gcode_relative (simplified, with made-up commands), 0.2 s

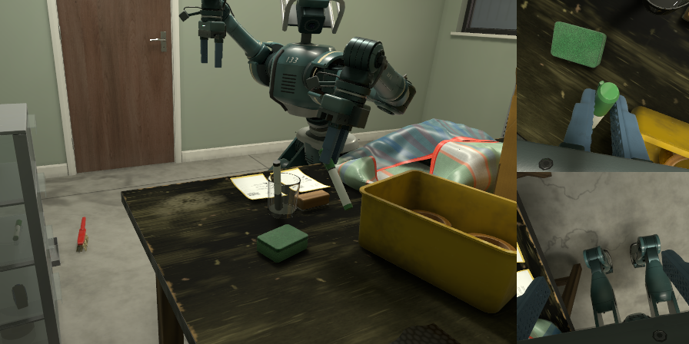R 414 41 314, 0 0 -100, 0 -100 0, 110. L 402 669 192, 25 -1 -97, -93 -27 -23, 17. Camera 905 1284 450, -45 -82 -36, -88 46 5

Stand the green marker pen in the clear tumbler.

T2 G91 G1 X-4.7 Y-22.1 Z8.5 A-7.4 B-2.6 C2.3 S0.1
